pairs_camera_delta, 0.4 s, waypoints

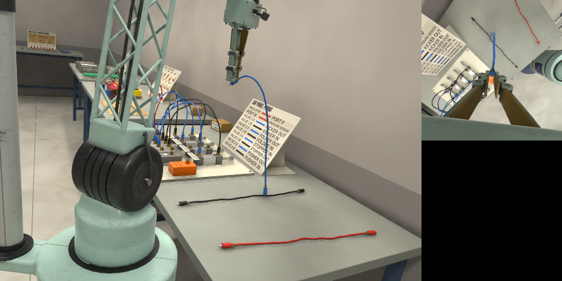R 77 -228 1149, -15 93 33, -45 23 -86, 13. Base. Camera 534, 13 -95 -29

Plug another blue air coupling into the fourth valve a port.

position x=-102 y=+87 z=+97 rotation rx=+4.5 ry=-4.3 rz=-16.2 grip=-13 | base forward=+0 left=+0 turn_left=+0.0
